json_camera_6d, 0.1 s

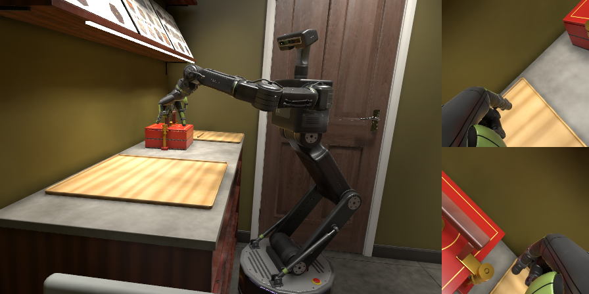R -247 -210 1661, -4 98 22, -99 -1 -12, 22, tips 15 21 124, 16 73 125, 6 43 74, -10 40 66, -21 39 59. L -206 -100 1145, -4 98 21, 96 10 -27, 72, tips 15 12 123, 15 -106 124, 6 -44 74, -10 -40 66, -21 -39 60. Base. Camera 1196, 4 -98 -22
{"right": {"position": [-0.247, -0.210, 1.661], "rotation": [0.110, 0.221, -0.969, -0.993, -0.015, -0.116], "gripper": 0.022, "thumb": [0.015, 0.021, 0.124], "index": [0.016, 0.073, 0.125], "middle": [0.006, 0.043, 0.074], "ring": [-0.010, 0.040, 0.066], "little": [-0.021, 0.039, 0.059]}, "left": {"position": [-0.206, -0.100, 1.145], "rotation": [0.281, -0.195, 0.940, 0.959, 0.098, -0.266], "gripper": 0.072, "thumb": [0.015, 0.012, 0.123], "index": [0.015, -0.106, 0.124], "middle": [0.006, -0.044, 0.074], "ring": [-0.010, -0.040, 0.066], "little": [-0.021, -0.039, 0.060]}, "base": [0.000, 0.000, 0.000]}

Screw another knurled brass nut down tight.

{"right": {"position": [-0.258, -0.204, 1.633], "rotation": [0.154, 0.221, -0.963, -0.987, -0.004, -0.158], "gripper": 0.022, "thumb": [0.015, 0.021, 0.124], "index": [0.016, 0.073, 0.125], "middle": [0.006, 0.043, 0.075], "ring": [-0.010, 0.041, 0.065], "little": [-0.021, 0.039, 0.059]}, "left": {"position": [-0.206, -0.100, 1.145], "rotation": [0.281, -0.195, 0.940, 0.959, 0.098, -0.266], "gripper": 0.072, "thumb": [0.015, 0.012, 0.123], "index": [0.015, -0.106, 0.124], "middle": [0.006, -0.043, 0.075], "ring": [-0.010, -0.040, 0.066], "little": [-0.021, -0.039, 0.060]}, "base": [0.000, 0.000, -0.038]}
